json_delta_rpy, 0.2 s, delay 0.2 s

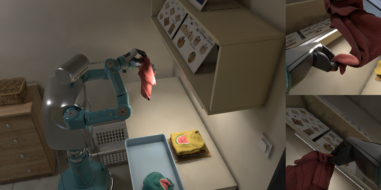R 545 -50 605, 83 17 -53, 52 11 85, 0, tips 14 38 125, 20 52 126, 5 52 126. L 621 88 407, 63 -44 -64, -53 37 -77, 3, tips 14 -41 123, 21 -58 125, 4 -60 125. Base. Camera 289 -1435 1378, 14 79 -60, 98 -19 -3

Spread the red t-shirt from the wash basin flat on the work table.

{"right": {"position": {"x": 0.3, "y": 0.4, "z": 0.8}}, "left": {"position": {"x": -0.2, "y": 0.2, "z": -0.5}, "grip": 0.00}}
